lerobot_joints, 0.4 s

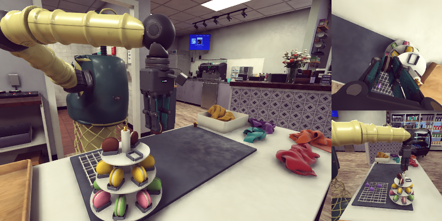R joints 117 37 63 77 114 86 38, 880 -269 1037, -1 1 -100, -7 -100 -1, 21. Torso joints 555. Camera 1190 -568 1180, -66 71 -24, 73 68 2
{"j1.pos": 117.3, "j2.pos": 37.1, "j3.pos": 63.1, "j4.pos": 76.8, "j5.pos": 113.7, "j6.pos": 86.2, "j7.pos": 38.0, "grip.pos": 19, "t1.pos": 555.4}

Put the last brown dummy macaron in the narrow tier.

{"j1.pos": 116.4, "j2.pos": 38.6, "j3.pos": 62.3, "j4.pos": 70.5, "j5.pos": 112.5, "j6.pos": 87.2, "j7.pos": 29.3, "grip.pos": 0, "t1.pos": 555.4}
